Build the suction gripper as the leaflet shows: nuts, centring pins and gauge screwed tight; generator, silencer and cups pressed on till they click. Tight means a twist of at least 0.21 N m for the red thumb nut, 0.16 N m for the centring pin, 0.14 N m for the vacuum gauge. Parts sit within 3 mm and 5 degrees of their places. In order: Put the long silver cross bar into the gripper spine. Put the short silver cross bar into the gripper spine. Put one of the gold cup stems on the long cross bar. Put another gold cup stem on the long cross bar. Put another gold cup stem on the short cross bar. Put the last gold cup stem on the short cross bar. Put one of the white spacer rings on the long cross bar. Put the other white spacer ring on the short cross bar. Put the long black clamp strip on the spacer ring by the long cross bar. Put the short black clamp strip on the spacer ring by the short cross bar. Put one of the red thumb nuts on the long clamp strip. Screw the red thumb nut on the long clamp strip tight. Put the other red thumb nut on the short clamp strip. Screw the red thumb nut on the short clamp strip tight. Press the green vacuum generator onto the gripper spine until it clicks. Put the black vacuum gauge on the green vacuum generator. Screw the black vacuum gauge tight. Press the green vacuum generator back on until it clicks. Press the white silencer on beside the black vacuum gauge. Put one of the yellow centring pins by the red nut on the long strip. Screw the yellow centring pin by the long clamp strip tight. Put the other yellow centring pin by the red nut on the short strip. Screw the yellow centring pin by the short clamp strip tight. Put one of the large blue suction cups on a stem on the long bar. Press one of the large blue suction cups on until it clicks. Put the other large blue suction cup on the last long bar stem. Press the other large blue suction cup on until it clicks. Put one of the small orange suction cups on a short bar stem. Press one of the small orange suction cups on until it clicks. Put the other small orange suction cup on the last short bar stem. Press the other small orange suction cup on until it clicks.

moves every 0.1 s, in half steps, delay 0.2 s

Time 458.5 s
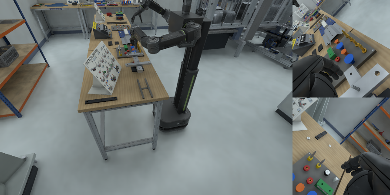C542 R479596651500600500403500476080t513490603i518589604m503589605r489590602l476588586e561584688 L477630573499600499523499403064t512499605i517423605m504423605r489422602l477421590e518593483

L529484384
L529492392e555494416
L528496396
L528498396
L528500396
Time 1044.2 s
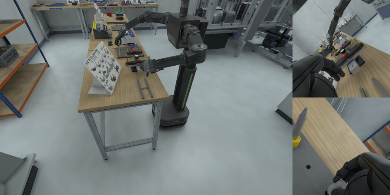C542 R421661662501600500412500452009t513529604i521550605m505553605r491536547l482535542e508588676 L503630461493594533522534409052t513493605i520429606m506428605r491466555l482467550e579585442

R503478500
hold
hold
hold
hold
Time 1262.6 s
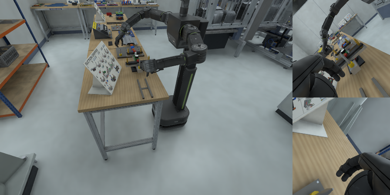C542 R432645615500600500418500442039t513513605i520565606m505565606r491534555l482533550e505577674 L503630461493594533522534409052t513493605i520429606m506428605r491466555l482467550e579585442

Rt499488501i496514501m499481486
Rt500481499i496520499m499474470
Rt501481498i495517497m500479466
Ri496510497m501490473
Rm501497485
Rt500498499
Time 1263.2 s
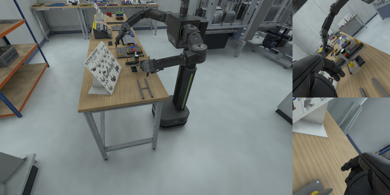C542 R432645615500600500418500442058t513492604i514587604m505537569r491534555l482533550e505577674 L503630461493594533522534409052t513493605i520429606m506428605r491466555l482467550e579585442

Rm500500497
hold
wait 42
R502504501t500511502i500489502
R500510500t500517502i500483502
R500518500498500499500t500516501i500484501
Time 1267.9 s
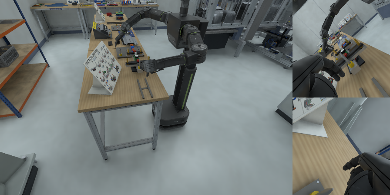C542 R432645615500600500418500442060t513490603i513588604m505537562r491534555l482533550e505577674 L503630461493594533522534409052t513493605i520429606m506428605r491466555l482467550e579585442

R500524500t500512500i500489500e490504490
R500528500t499511500i499489500e490506490
R500532503t499513500i499488500e490508490
R502532501t500508499i500494499m500500499e492512491
R503530502t500499500i500498500m500499500e493510492
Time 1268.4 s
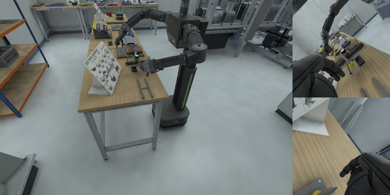C542 R432650615501600500418501442028t513511605i513566606m505537562r491534555l482533550e504578672 L503630461492594533522534409052t513493605i520429606m506428605r491466555l482467550e579585442

R503522502t500501500i500498500m500500501
R503516502t500505499i500494499m500500501
Rt501518496i502482495m500500498r500500498l500500498
Rt500503500i500499500m500501500r500500501l501500500
Rt501506499i501495499m500500499r500500499l500500499
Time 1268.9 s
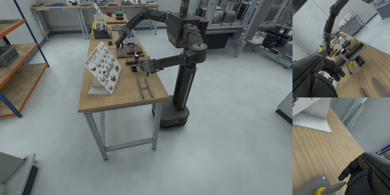C542 R432655615501600500418501442016t513519604i513558605m505536563r491534555l482533550e503580671 L503630461493594533522534409052t513493605i520429606m506428605r491466555l482467550e579585442

Rt500493502i499509503m500500501r500500501l500500501
Rt500495501i499505501
hold
hold
Rt500506500i500495500
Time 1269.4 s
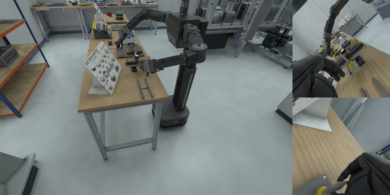C542 R432656615501600500418501442013t513521604i513558605m505536562r492534555l482533550e503580671 L503630461493594533522534409052t513493605i520429606m506428605r491466555l482467550e579585442

Rt500506500i500495500
R500498500i500495500
Rt500504500i501495500
Rt500504500i501495500
Ri501495500
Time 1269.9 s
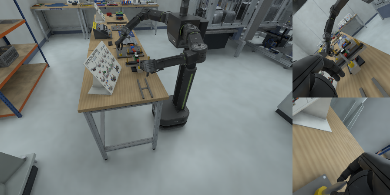C542 R432656615501600500418500442006t513526604i513553605m505536562r492534555l482533550e503580671 L503630461493594533522534409052t513493605i520429606m506428605r491466555l482467550e579585442

Rt500504500i500495500
Rt500501500i500498500
Rt500505498i500495498m500500499
Rt501510496i502491496m500500497r500500498l500500498
Rt501511496i502490496l501500498
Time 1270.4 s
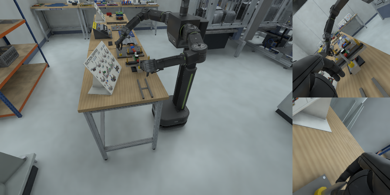C542 R431656615501600500418500442002t513528605i513549606m505536562r492534555l482533550e503580671 L503630461493594533522534409052t513493605i520429606m506428605r491466555l482467550e579585442

Rm500500497r500500497
Rm500500497l501500498
Rr500500498
Rm500500497r500500498l500500498
hold
Rm500500497r500500498l500500498
